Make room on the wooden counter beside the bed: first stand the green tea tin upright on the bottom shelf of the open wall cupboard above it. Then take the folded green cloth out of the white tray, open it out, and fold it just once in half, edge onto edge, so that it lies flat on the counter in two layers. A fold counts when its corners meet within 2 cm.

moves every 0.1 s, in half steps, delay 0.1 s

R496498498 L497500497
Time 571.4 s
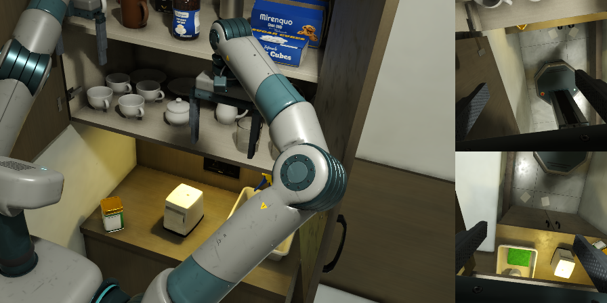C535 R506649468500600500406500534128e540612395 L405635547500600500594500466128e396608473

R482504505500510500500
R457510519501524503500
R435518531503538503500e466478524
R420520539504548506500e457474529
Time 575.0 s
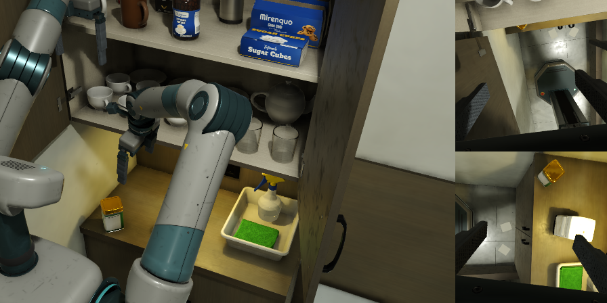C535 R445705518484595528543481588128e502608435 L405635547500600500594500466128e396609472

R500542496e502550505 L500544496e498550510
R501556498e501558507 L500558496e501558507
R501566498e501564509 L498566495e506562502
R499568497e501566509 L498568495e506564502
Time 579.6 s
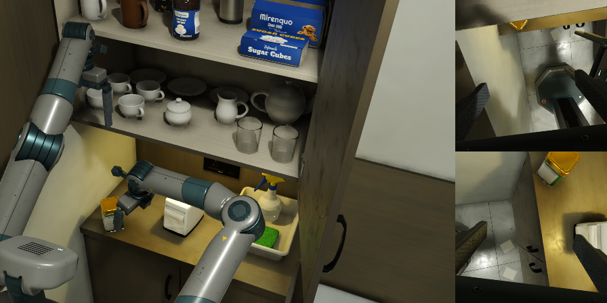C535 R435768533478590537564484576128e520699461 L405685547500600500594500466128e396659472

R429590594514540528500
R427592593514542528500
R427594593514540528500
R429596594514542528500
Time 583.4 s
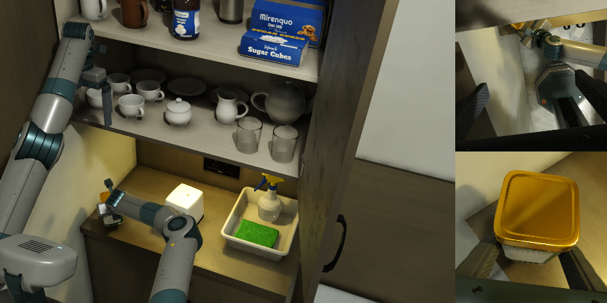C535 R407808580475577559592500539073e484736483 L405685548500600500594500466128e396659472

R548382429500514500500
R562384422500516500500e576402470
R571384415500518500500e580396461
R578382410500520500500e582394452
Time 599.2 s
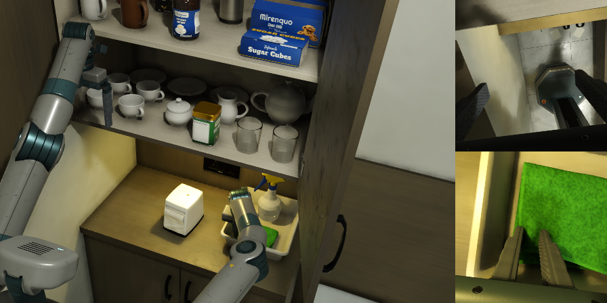C535 R534823569509596527594500466024e530742466 L405685547500600500594500466128e396659472

R497498497
R497498497501500498496
hold
R499498497500500500496
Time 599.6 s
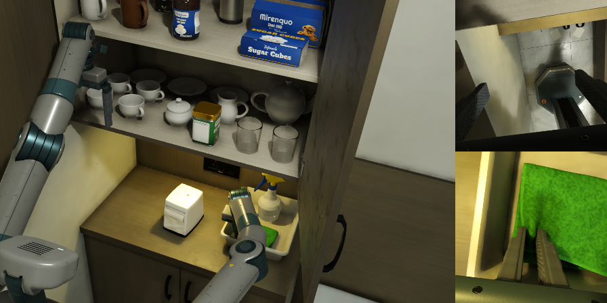C535 R534823569510596527594500466016e530742466 L405685547500600500594500466128e396659472

hold
R499498497500500500496
hold
R497498497500500500497
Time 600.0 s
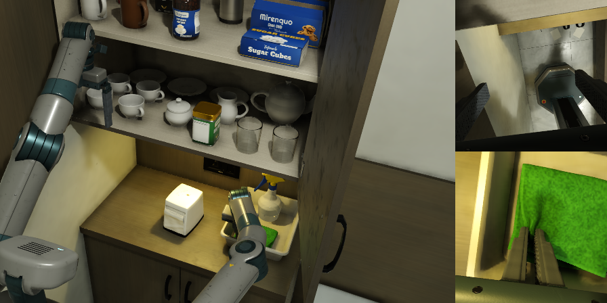C535 R534823569510596527594500466010e530742466 L405685547500600500594500466128e396659472

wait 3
R499498497
R497494497 L497508497
R494474493500500496500 L499546502498500495500e526510496
R490452489499500493500 L498590506495500487500e531504483
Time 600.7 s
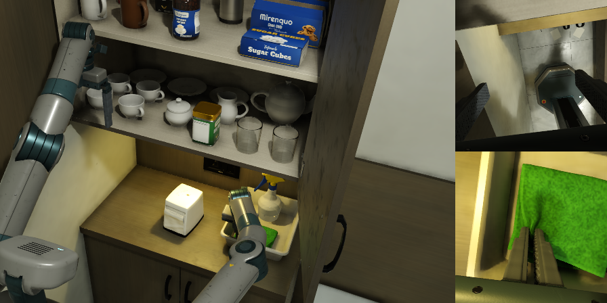C535 R534823569509596527594500467008e530742466 L405686547500600500594500466128e397659471

R487432486498498488500 L497630507493500482500e529502478
R486424483498498488500 L493648506493500480500e516498483
R480422481497498488500e494444499 L491656505493500480500e505500493
R477426477496498485500 L491656505495500482476e502506505
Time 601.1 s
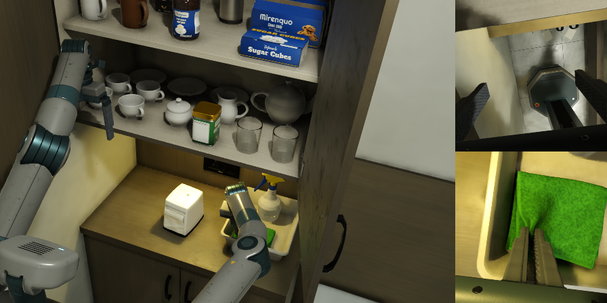C535 R532814567514595527594495467008e531734465 L405704549509600496594490466128e401658467

R473430471494496484500 L494656504495500482500e505512518
R469436467493494482500 L497658501496500485464e511520524
R462442457491490481500 L498656499497500488500e513524530
R452446449488488477500 L497654497498498490479e512528533
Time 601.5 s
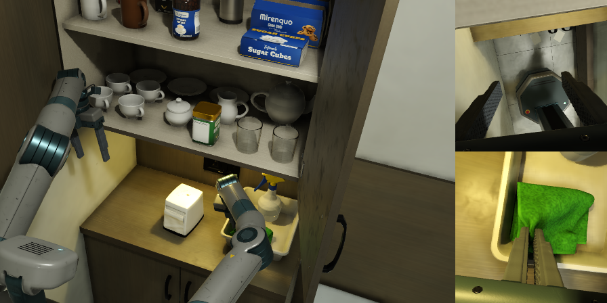C535 R528804563522595524594486470008e531724464 L405729550519598493592480467083e402660469

R444450439487486475500 L495652496497498492500e511534540
R437452434486486472500 L498652495497496492500e521546546
R433454432483484473500 L501654494496492494500
R433458434482482475500 L507654494493486495500
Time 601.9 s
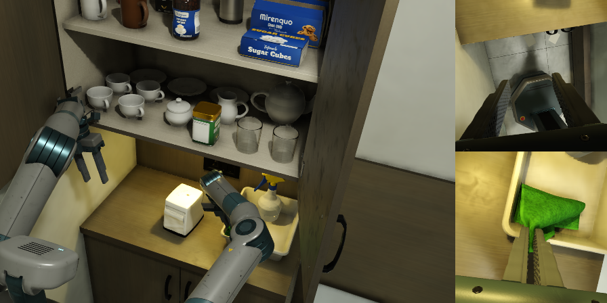C535 R520796555532592521593472478008e528715463 L405752549523597491591475468062e404665474

R432462436481478479500 L511654496493478497500
R432468436481474483500 L512652497491474496503
R430470439481470488500 L513648495490470498500
R430474441480466491500 L511640494488470497500
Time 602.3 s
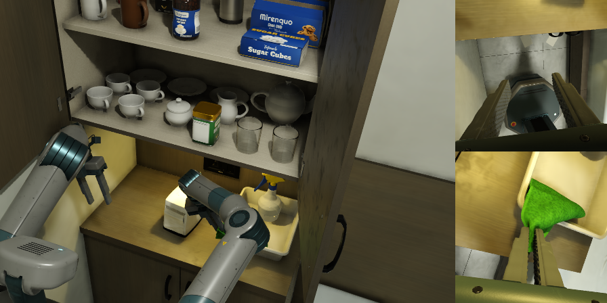C535 R510791545540590517591460492008e525708463 L407776549527596490594472479062e409675483

R429474443480464496500 L515618491486468498500
R429478443478462499500 L518596488481466498503
R428476445478462501500 L523572486477462497495
R430474446478462501500 L527554483473460497500
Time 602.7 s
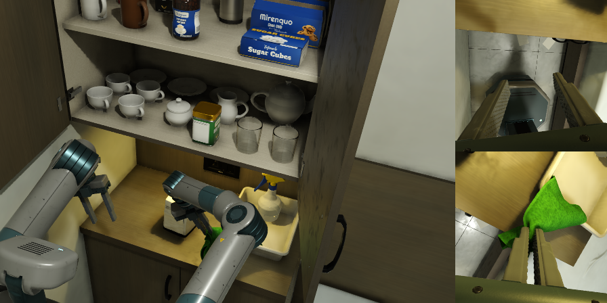C535 R499787537540590515590458513008e523704462 L409794548530595486595470498065e412685490

R434470452478462501500e483476499 L528542481471460496500
R438464458480460502500 L529536482469458495500
R443458465481460505500 L531532483467458495500e511556531
R450456470481460505500 L532528481467458495500e514560528
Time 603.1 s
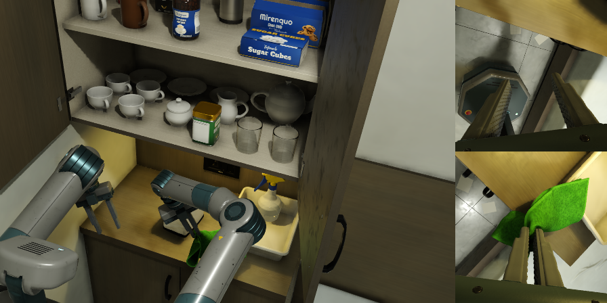C535 R489783530536592513585461536008e521700461 L414801546535591479593470523060e413691494

R458454475482460505500 L534524482467458495500
R465450480483458504500 L534522482467458495500
R468448484485458504500 L535522480467458495500
R468446484485458504500 L533522479467458495500e510554522
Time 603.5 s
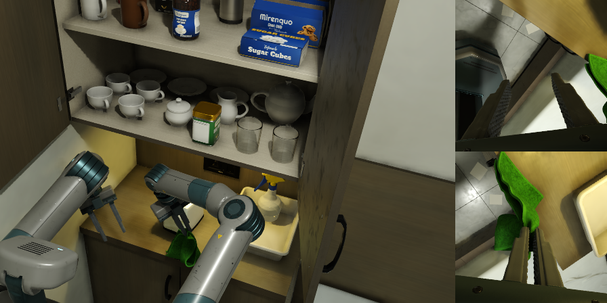C535 R483776527531594512576468557008e521697459 L419806543543586472584474548060e414698497

R469446487485458504500 L533522479467458495500e511552520
R471444487485458504497 L533522479467458495500
R472444488485458504500 L534522482466458494500
R473446486485458504500 L534520482466458494500
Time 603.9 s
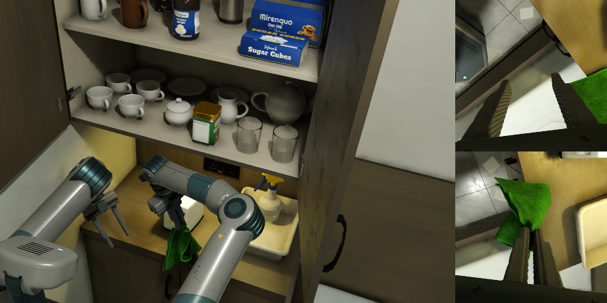C535 R478768525527596511562474574006e521694458 L424809541551580468570482569060e416704499

R471444485485458504500 L534522482465458496500
R473448486485460504500 L533520484469460495500e500536515
R481460489488470503500 L523514486477472497500e504532511
R488476493
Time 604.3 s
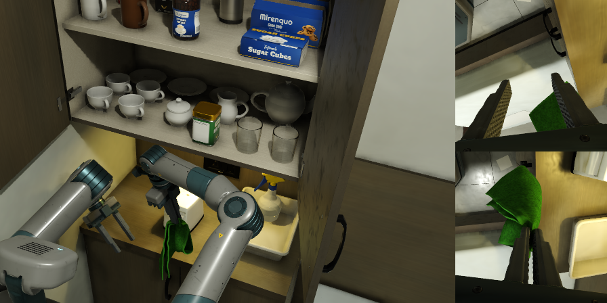C535 R474760523522597509545482588006e520692458 L429813538560572467553495585060e415709501

hold
L501500498498498499500
hold
hold
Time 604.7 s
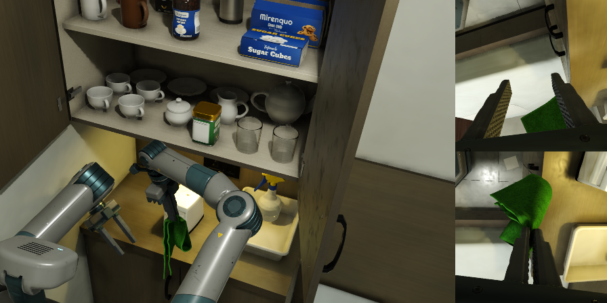C535 R473758523521597507540485590006e519692458 L430813538562571467549497587060e416710501

hold
hold
R502498496 L500496496
hold
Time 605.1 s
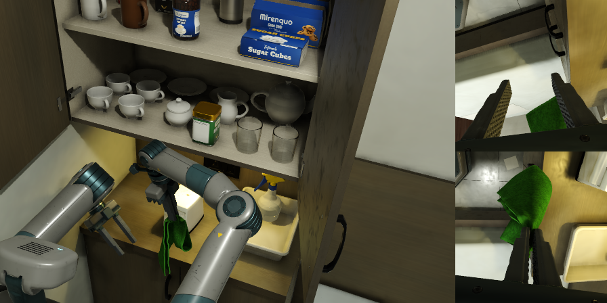C535 R473758523521597507540485590006e519692458 L430813538562571467549498587060e416710502

hold
hold
hold
hold
